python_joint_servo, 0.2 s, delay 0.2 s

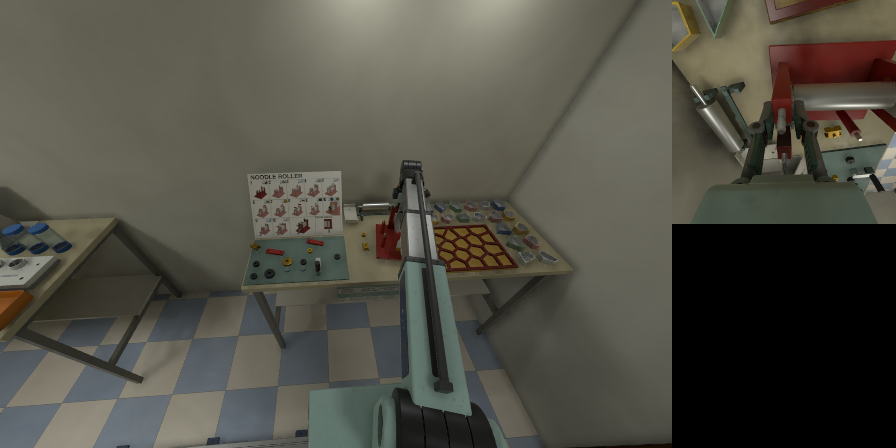R joints 13 94 157 151 0 -94 -93, 797 -177 110, 0 0 -100, -98 17 0, 23. Torso joints 605. Base. Camera 37 164 791, 72 -5 -69, -6 -100 0
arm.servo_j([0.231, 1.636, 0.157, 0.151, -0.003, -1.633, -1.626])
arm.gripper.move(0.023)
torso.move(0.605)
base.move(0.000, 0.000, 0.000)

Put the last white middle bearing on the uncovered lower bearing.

arm.servo_j([0.231, 1.634, 0.157, 0.152, -0.003, -1.631, -1.627])
arm.gripper.move(0.013)
